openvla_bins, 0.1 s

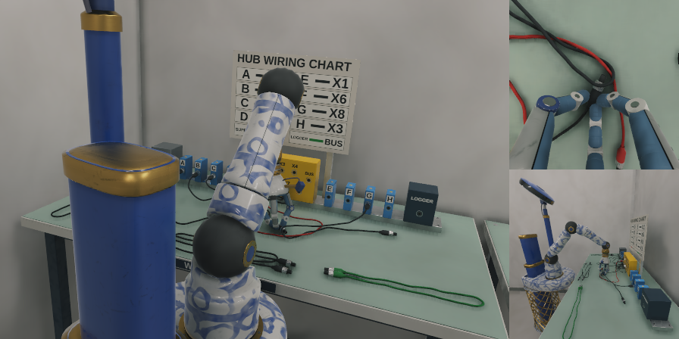R 66 160 1230, 12 98 14, -90 17 -41, 8, tips 0 -16 146, 7 8 144, -7 6 143. Base. Camera 545, 6 -95 -31

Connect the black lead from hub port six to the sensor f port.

127 121 129 128 128 128 0 128 128 128 128 128 127 128 128 128 128 128 128
